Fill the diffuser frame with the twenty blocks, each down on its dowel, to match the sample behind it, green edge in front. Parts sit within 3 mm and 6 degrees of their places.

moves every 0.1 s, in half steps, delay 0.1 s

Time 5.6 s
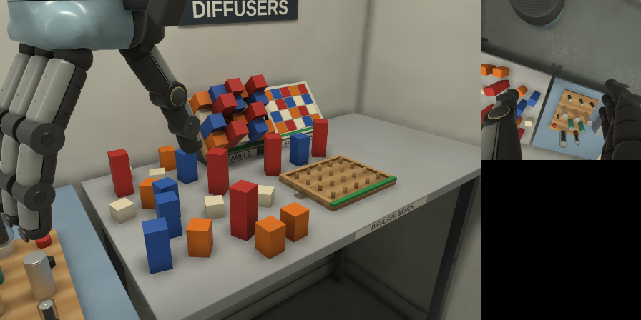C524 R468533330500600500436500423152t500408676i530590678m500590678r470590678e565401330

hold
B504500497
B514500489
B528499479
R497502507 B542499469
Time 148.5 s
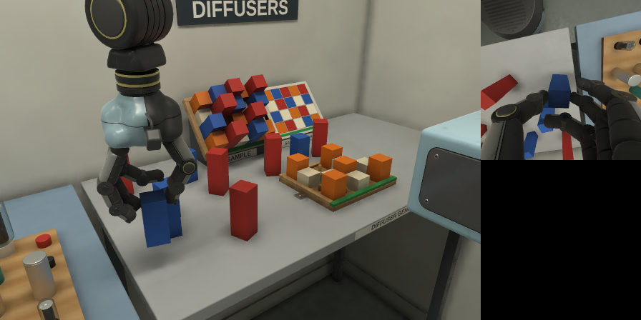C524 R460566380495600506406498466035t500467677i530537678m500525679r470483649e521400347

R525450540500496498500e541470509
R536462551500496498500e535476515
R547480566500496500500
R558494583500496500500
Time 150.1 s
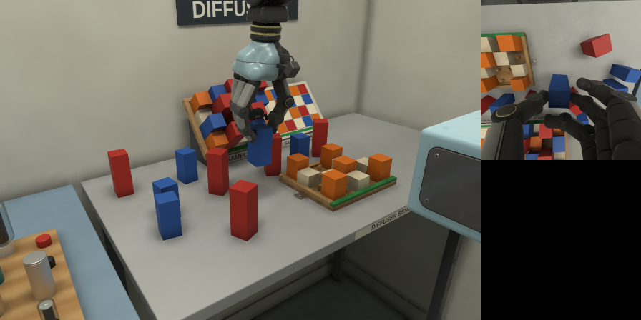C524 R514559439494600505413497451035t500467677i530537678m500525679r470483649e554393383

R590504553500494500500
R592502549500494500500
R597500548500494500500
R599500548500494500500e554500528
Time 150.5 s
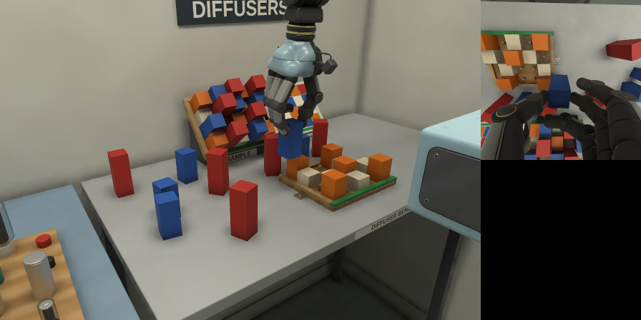C524 R531559448493600505415497448035t500467677i530537678m500525679r470483649e566392391

R593500545
R583500543500496500500
R569502536
R560504529
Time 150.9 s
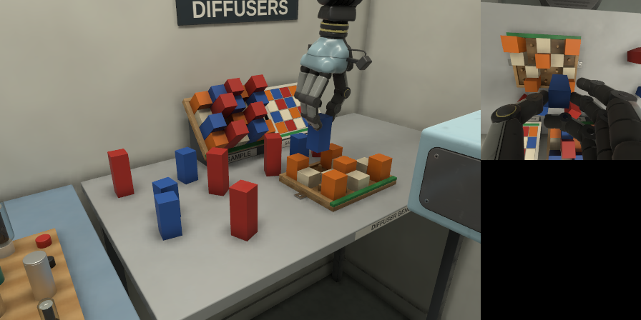C524 R548559457493600504416496445035t500467677i530537678m500525679r470483649e576393396

R543508519500498498500
R529512512
R514518505
R506522500
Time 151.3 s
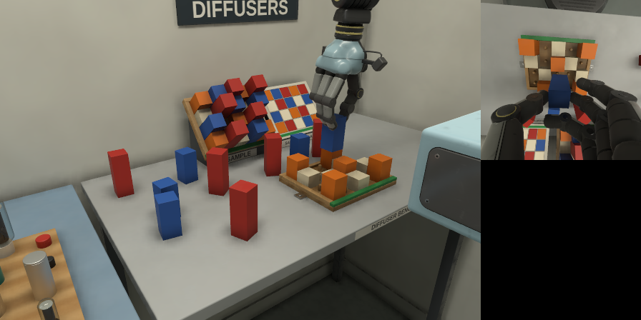C524 R555562460493600504417497445035t500467677i530537678m500525679r470483649e580394400

R500514498
hold
hold
R500500500
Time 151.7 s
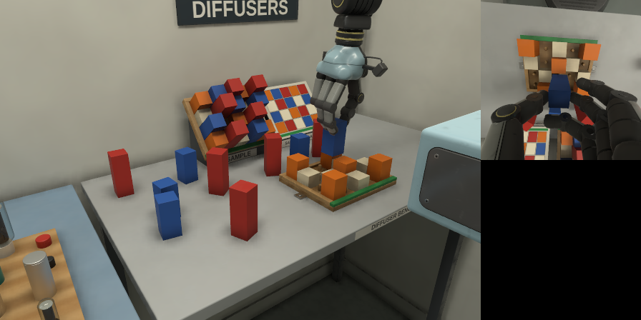C524 R555564460494600504417497445035t500467677i530537678m500525679r470483649e579395401

hold
hold
R498500502502500500500
R498502502502500498500
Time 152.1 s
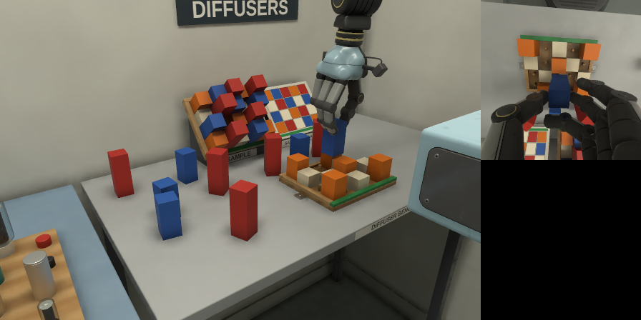C524 R555564460494600505417497445035t500467677i530537678m500525679r470483649e579395401

R498504502502500498500
R500504502
R502508502
R502512502
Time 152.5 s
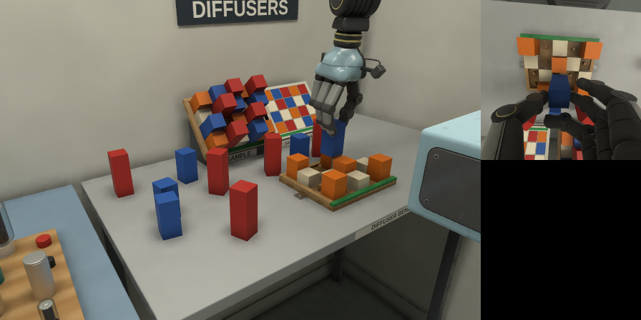C524 R554565460494600506417499445035t500467677i530537678m500525679r470483649e578396402

R500516500
R500518500
R502518500
R502518500
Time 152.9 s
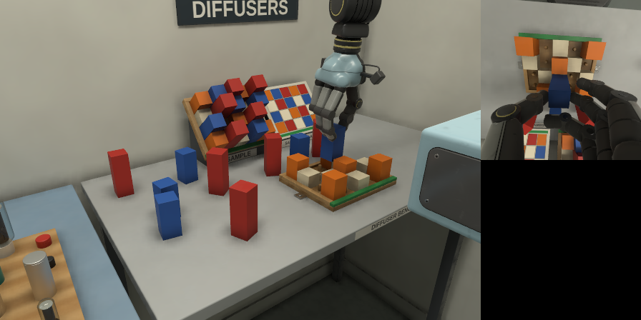C524 R554569461495600506417499445035t500467677i530537678m500525679r470483649e577398404

R500518500
R500520498
R502522498
R504522498
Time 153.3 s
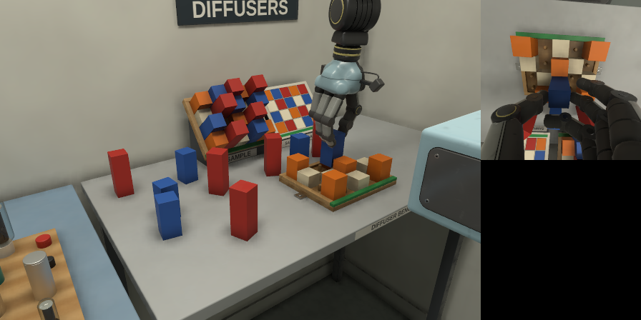C524 R555573460495600506417499445035t500467677i530537678m500525679r470483649e576401407

R504522500
R502524500
R500524500
R500522498
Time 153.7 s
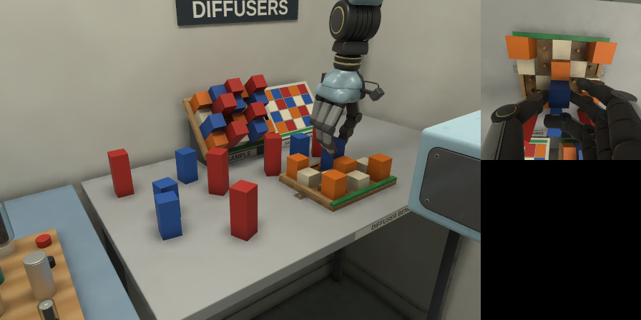C524 R555578460495600506417499445035t500467677i530537678m500525679r470483649e576404411

R500516500
R498510500
hold
hold
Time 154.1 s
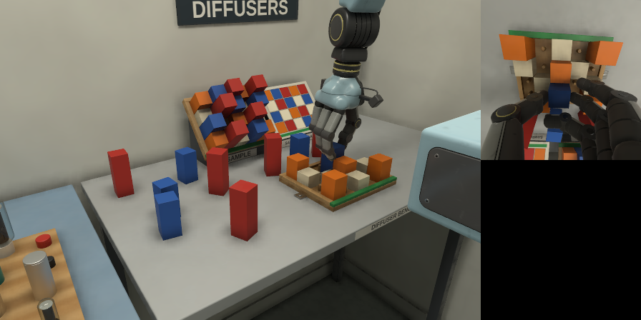C524 R555580460495600506417499445035t500467677i530537678m500525679r470483649e575405413

R500500500
hold
Rt500488500m500509500
Rt500485499m500508500
Rt500485499m500508500
Rt500492499m500509500
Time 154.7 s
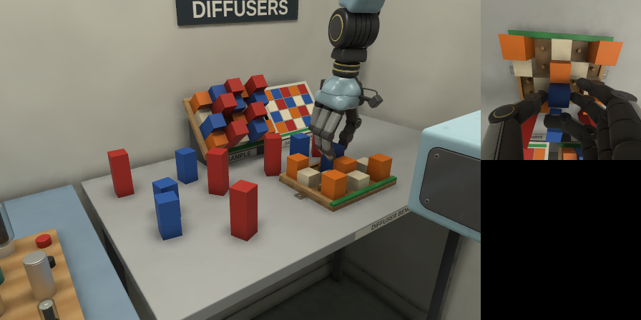C524 R555580460495600506417499445051t500457677i530537678m500531679r470483649e575405413

Rt500501500
Rt500505500
Rt500506500m500502499
hold
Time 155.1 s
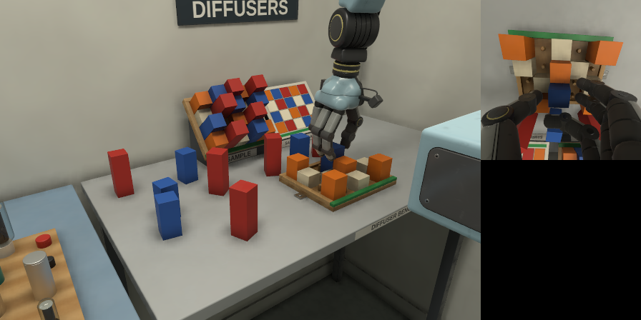C524 R555580460494600506417499445059t500455676i530537678m500538679r470483649e575405413

Rt500503500
hold
hold
R500490500
R498482498
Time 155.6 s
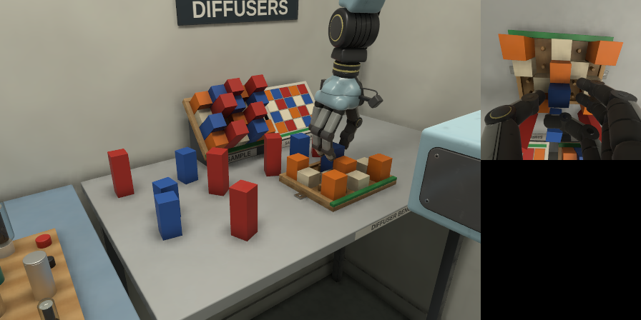C524 R555580460494600506417499445056t500459676i530537678m500539678r470483649e575405413

R494472494
R489470489
R477478486500502498500
R464488479e462490475
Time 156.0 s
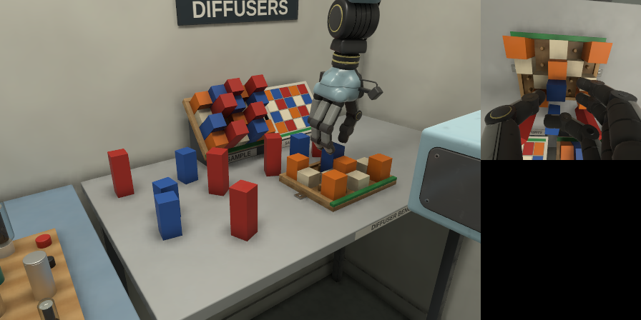C524 R553574459495600506417499445056t500459676i530537678m500539678r470483649e574401408

R446496470500502500500e454494476
R435496461
R424496452500504500500
R414498445498504500500
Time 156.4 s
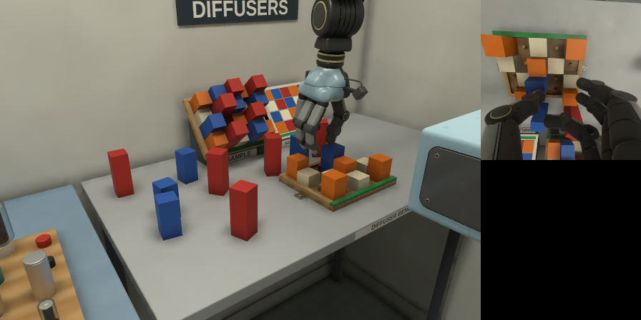C524 R540574451495600506416499446056t500459676i530537678m500539678r470483649e564400402

R408500445498504500500
R408498447500504500500
R410498447500506500500
R410498445500506500500
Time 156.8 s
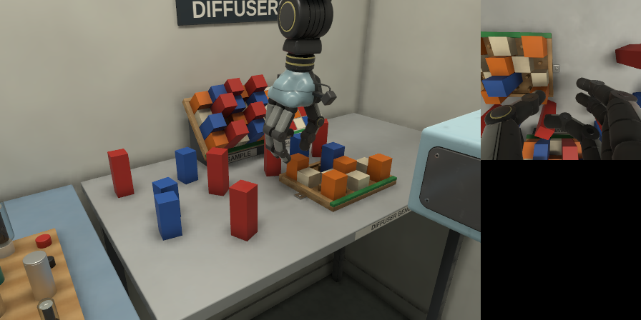C524 R521573440495600506414499450056t500459676i530537678m500539678r470483649e551400394

R408500445500504500500e436504451
R406498446500504500500e436506447
R404494448500504500500e440506447
R404492448500506502500e444508447
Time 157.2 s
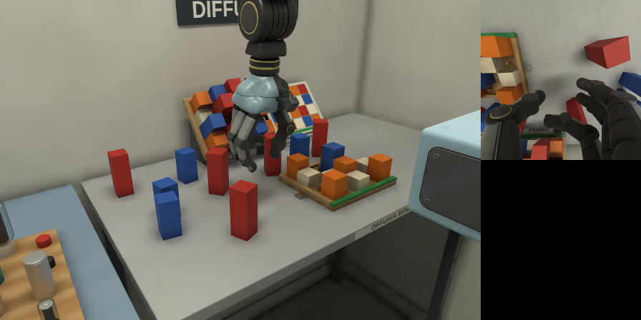C524 R500573428496600506412499453056t500459676i530537678m500539678r470483649e538401383

R410496449e448510450
R414500447498504500500
R412502447500504500500
R408500445500506500500
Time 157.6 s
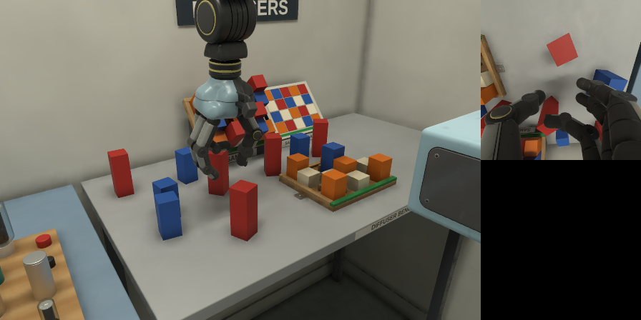C524 R484573418496600506410499456056t500459676i530537678m500539678r470483649e527403372

R412498447
R417498453500504502500
R429500462500502502500
R440506469
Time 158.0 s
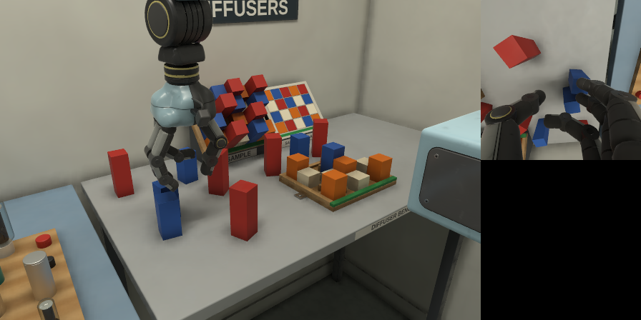C524 R467572408496600506409499458056t500459676i530537678m500539678r470483649e519407364

R458520479
R473532484500502500500
R489538491e474528500
R496538494e480524504
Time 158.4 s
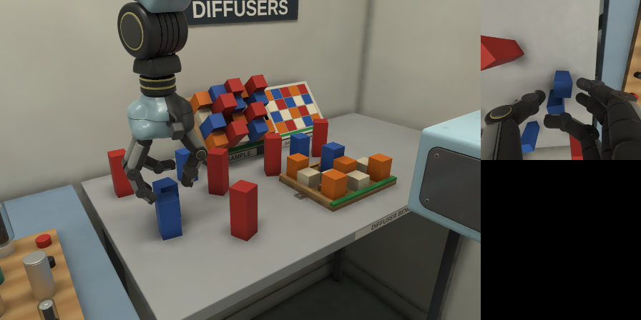C524 R460578405496600506409499459056t500459676i530537678m500539678r470483649e512412362

R502534498e485520511
R502526500e489516511
R502514500e493508508
R500506500e498502504
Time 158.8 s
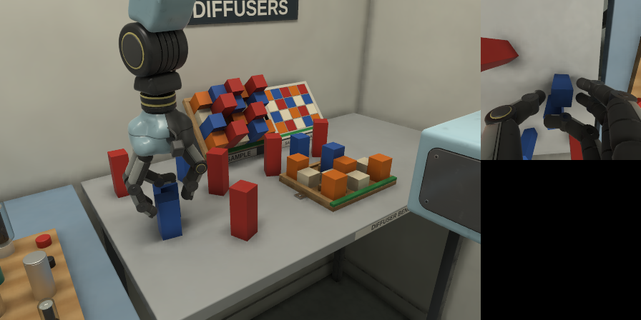C524 R460584404496600506409499459056t500459676i530537678m500539678r470483649e510415363

R500500500
hold
Rt500512500m500491500
Rm500492501
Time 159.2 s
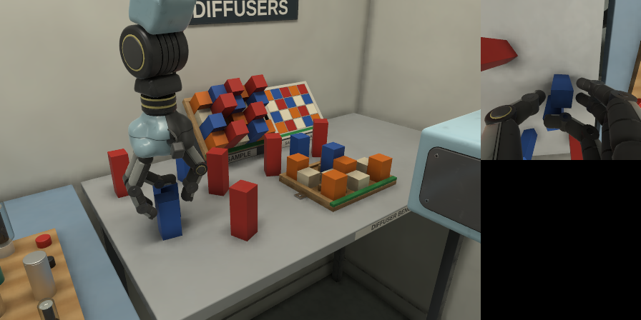C524 R460584404496600506409499459053t500461676i530537678m500537678r470483649e510415364

Rm500492500
Rm500492500
Rm500493500
Rt500503499m500490499
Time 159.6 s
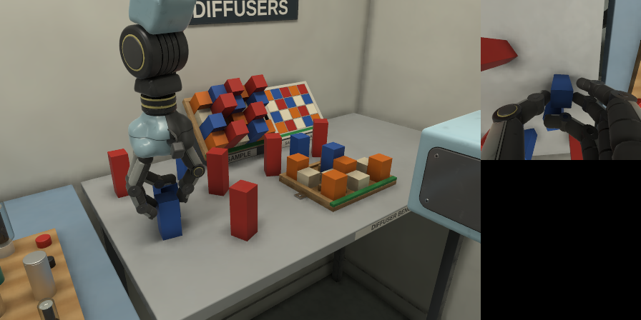C524 R460584404496600506409499459037t500469676i530537678m500529679r470483649e510415364

Rt500505499m500489498
Rt500507498m500487497
Rt500509497m500487496
Rt500511497m500487496
Rt500513496
hold
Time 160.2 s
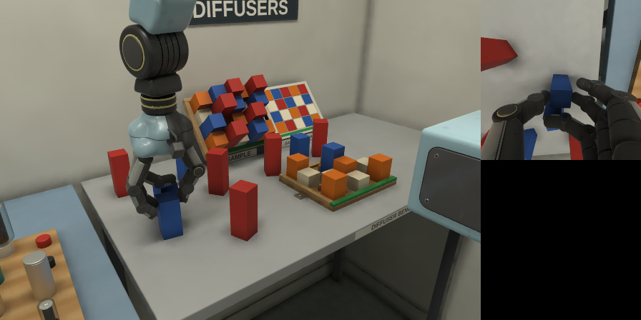C524 R460584404496600506409499459034t500470676i530537678m500528679r470483649e510415364

hold
R500490500
R500478500
R502466502
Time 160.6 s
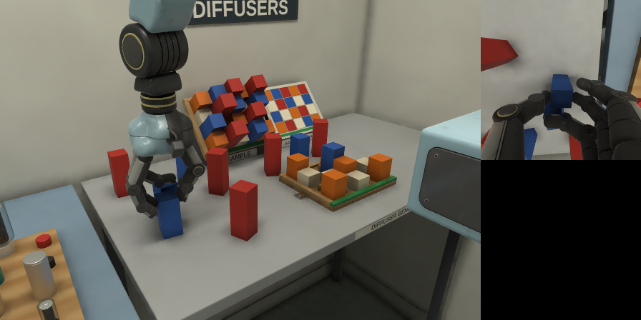C524 R460582404496600506409499459034t500471676i530537678m500529679r470483649e511414363

R508458505500498500500
R519462514
R534472525e529476510
R551478540500498500500e534478523
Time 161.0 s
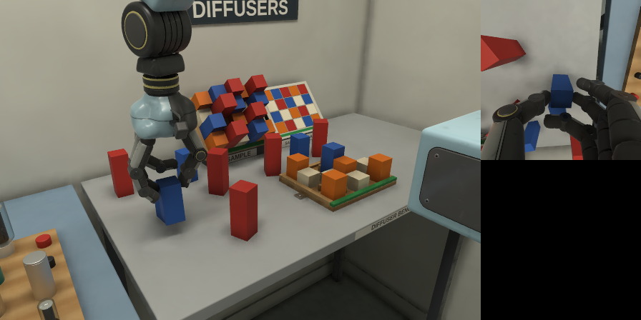C524 R464575407496600506409498458034t500471676i530537678m500529679r470483649e516409363

R564478551e542476533
R580476558498496500500e551472542
R587476561498496500500
R589478563500494500500
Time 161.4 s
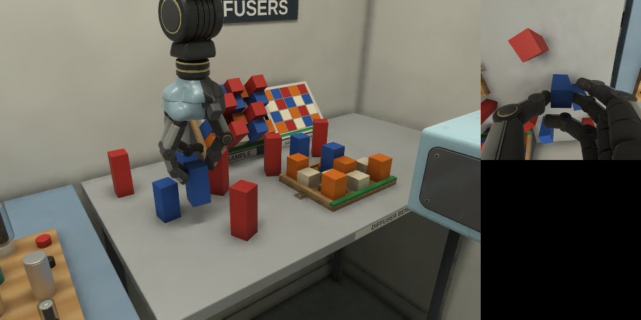C524 R479570418495600505410498456034t500471676i530537678m500529679r470483649e526403371

R590476561500494500500
R591476563500494500500
R593476563
R589478565500496500500
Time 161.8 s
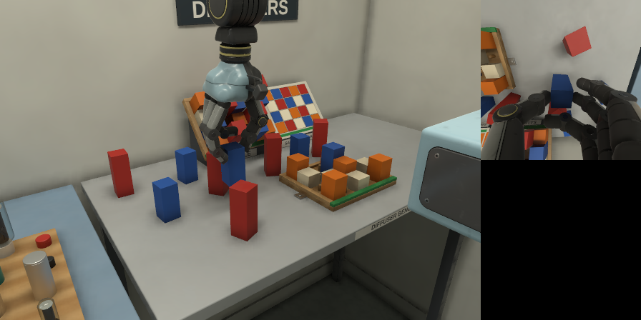C524 R500565433494600505412498452034t500471676i530537678m500529679r470483649e540398380

R585480565500494500500e556486532
R585478567500494500500
R587474567500494498500
R589474563
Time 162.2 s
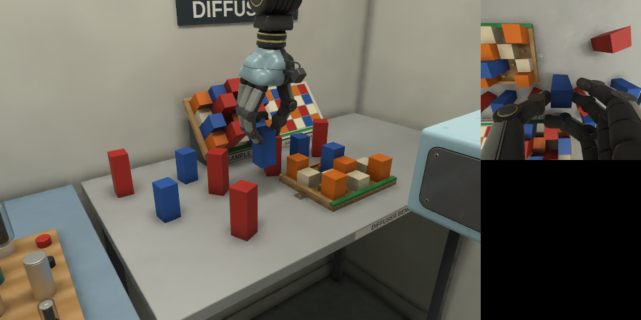C524 R515561444494600505414498449034t500471676i530537678m500529679r470483649e552395387

R585476561500496500500
R582480559500496500500
R576482558500496500500
R566484551
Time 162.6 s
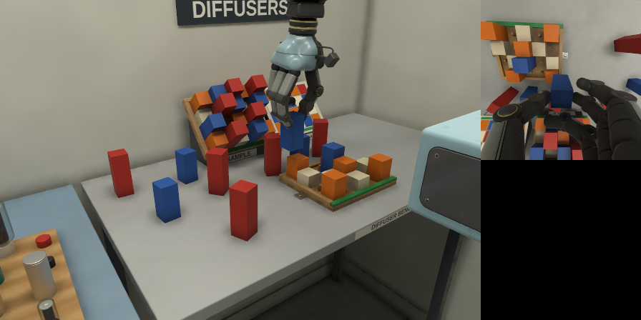C524 R532556457494600505416497446034t500471676i530537678m500529679r470483649e564393392

R555488542500498500500e527500514
R538494529
R525502520500498498500
R513512509
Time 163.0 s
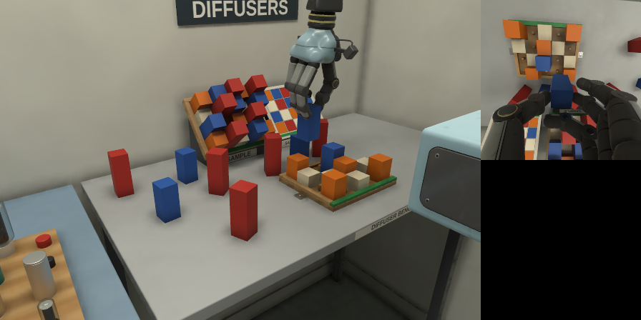C524 R540555464494600504417497445034t500471676i530537678m500529679r470483649e569394395

R506518502
R502514498
hold
R500500500
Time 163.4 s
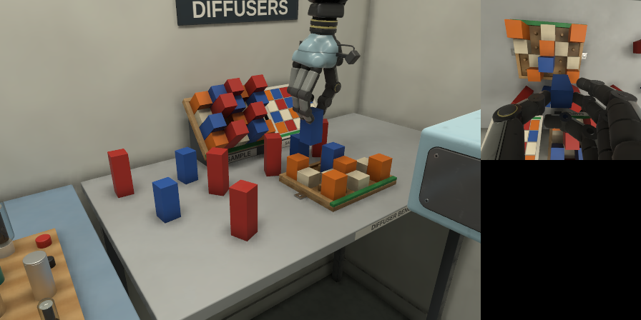C524 R541558464495600504417498445034t500471676i530537678m500529679r470483649e568395397

hold
hold
hold
R502500500500500504500
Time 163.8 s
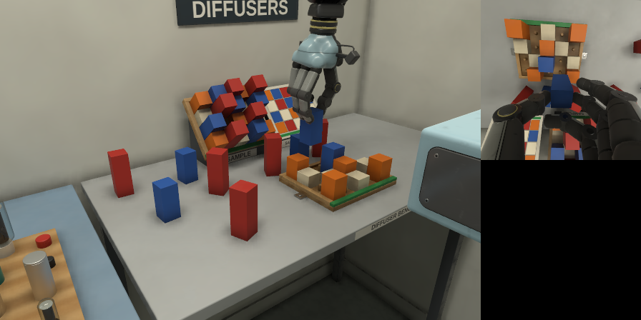C524 R541558464495600504417498445034t500471676i530537678m500529679r470483649e568395397

R502502500498500506500
R504504500
R500502498
hold
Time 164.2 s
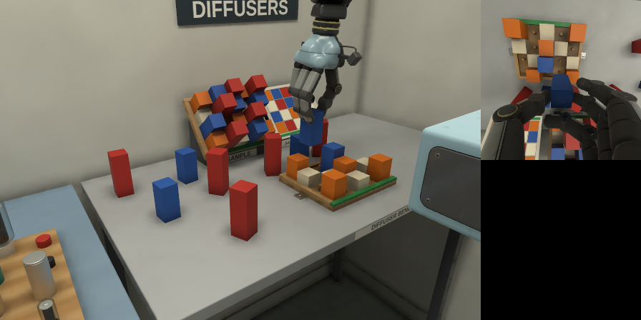C524 R541559464492600503417495445034t500471676i530537678m500529679r470483649e570395398

hold
hold
R500502502
hold
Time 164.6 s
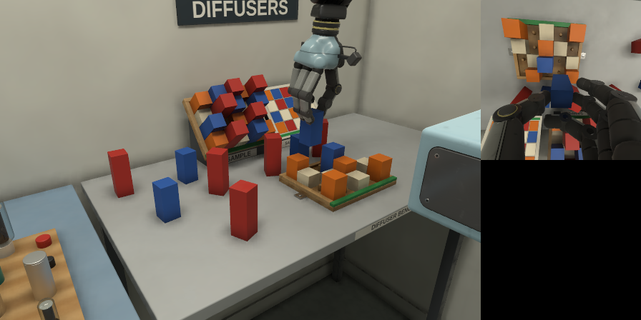C524 R541559464492600503417495445034t500471676i530537678m500529679r470483649e570395398

R502506502
R502512502
R502516502
R502518502
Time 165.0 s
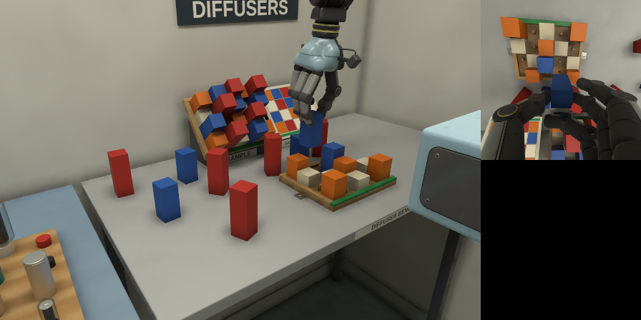C524 R542561464492600503417495445034t500471676i530537678m500529679r470483649e570397400

R504516502
R504516500
R502518500
R502522498
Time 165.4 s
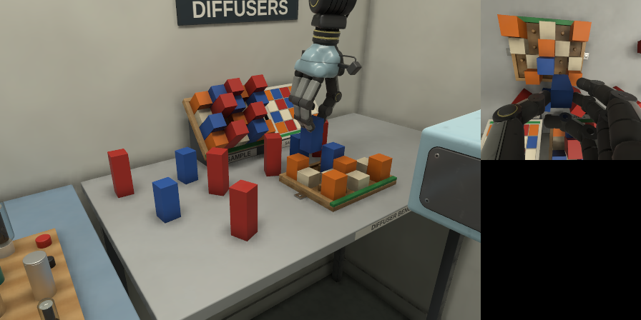C524 R542564465492600503417495445034t500471676i530537678m500529679r470483649e570399403

R500522498
R498520498
R496518498
R498518498
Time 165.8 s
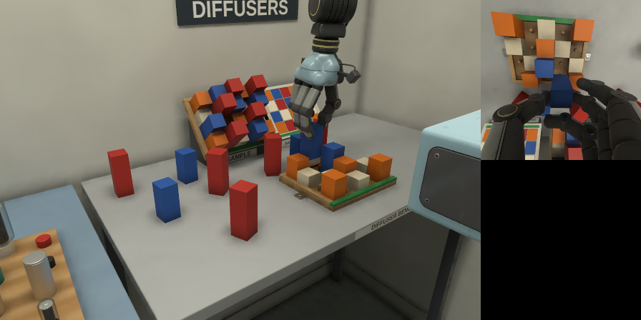C524 R542569464492600503417495445034t500471676i530537678m500529679r470483649e569401406

R500514500
R500508500
R500502500
hold
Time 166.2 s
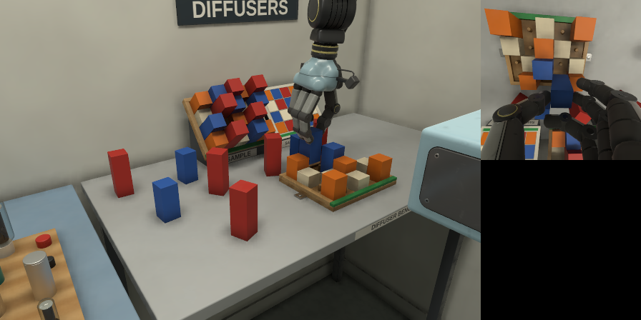C524 R542571464492600503417495445034t500471676i530537678m500529679r470483649e568402407

hold
R502500500
R502500500502500502500
R502506500
R500512500
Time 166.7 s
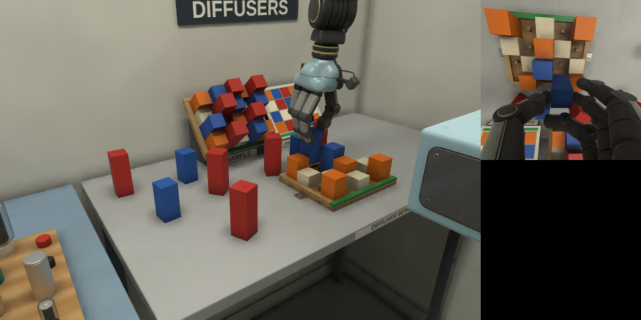C524 R542572464491600504417495445034t500471676i530537678m500529679r470483649e570402407

R498518498
R498520496
R500522494
R500524498
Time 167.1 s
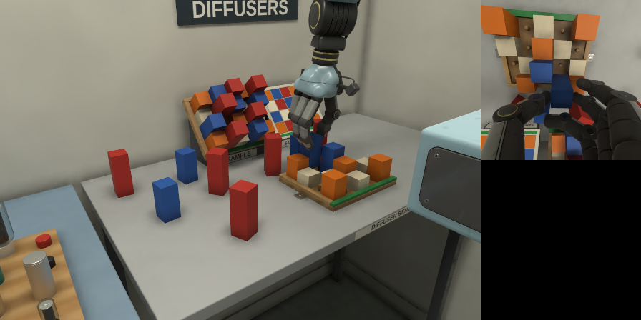C524 R542576464491600504417495445034t500471676i530537678m500529679r470483649e569405410

R500524500
R500522502
R502516500
R500510500
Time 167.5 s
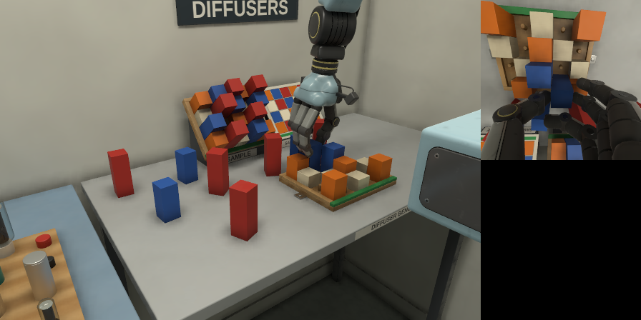C524 R542580464491600504417495445034t500471676i530537678m500529679r470483649e568408413

hold
hold
hold
Rt500485500m500509500
Rt500486500
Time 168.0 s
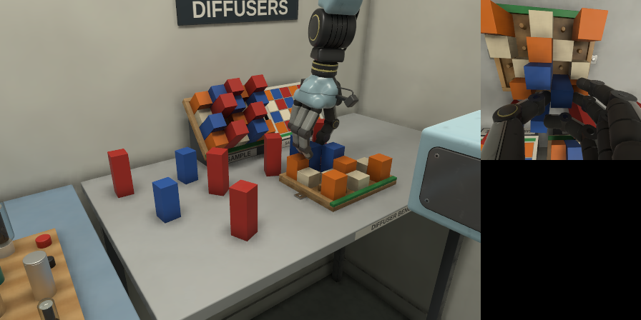C524 R542581464491600504417495445037t500470676i530537678m500530679r470483649e568408414

Rt500486499m500509500
Rt500491500m500507500
Rt500498500m500503499
Rt500501501m500500499
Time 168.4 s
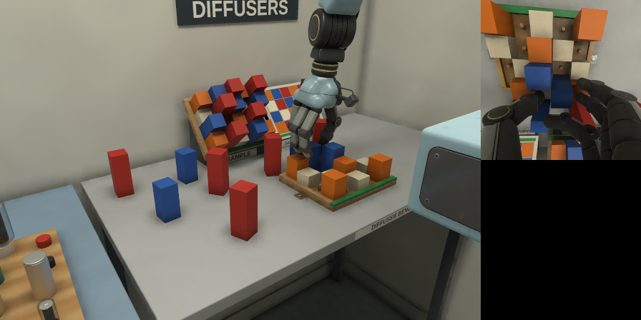C524 R542581464491600504417495445059t500457676i530537678m500539678r470483649e568408414

Rt500503500
Rt500502500
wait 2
R500492500
R500482500
R498468500
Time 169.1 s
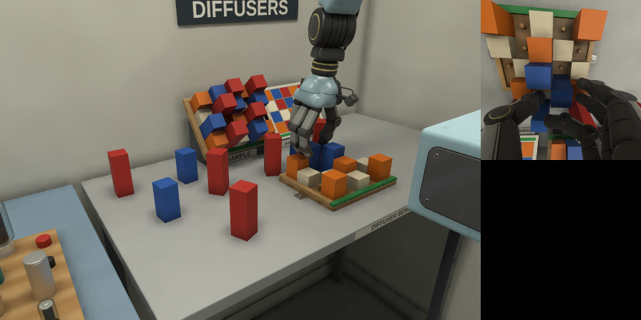C524 R542578464491600504417495445057t500458676i530537678m500539678r470483649e569407412

R494462498e492478469
R483468491e482480469
R470478480500498498500e478484472
R458488469e470490474
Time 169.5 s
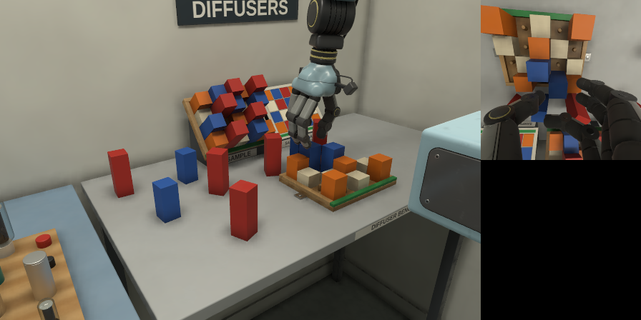C524 R539573462491600504417495444057t500458676i530537678m500539678r470483649e566403407

R447494460e462492471
R430496450500498500500e452494468
R418496445500496500500
R410498443500496498500
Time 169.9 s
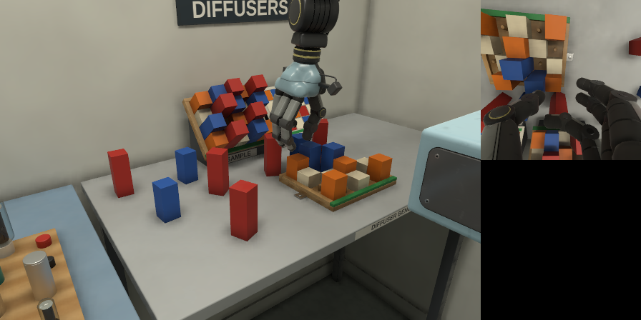C524 R525572452492600504418496443057t500458676i530537678m500539678r470483649e557401400

R408500443
R406502444500496498500
R408502449
R405504452500496500500
